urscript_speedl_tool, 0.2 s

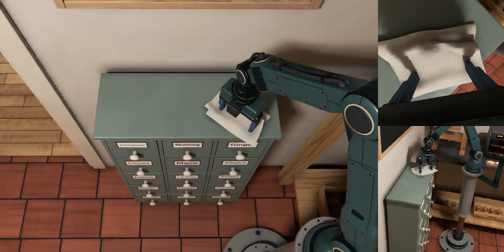R 143 838 422, 0 100 0, 75 0 -66, 92. Camera 1792, 1 91 42, 100 -1 0

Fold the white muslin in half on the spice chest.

speedl(in_tool([-0.038, 0.003, 0.001, -0.04, 0.01, -0.52]), a=5)
rq_move(42)
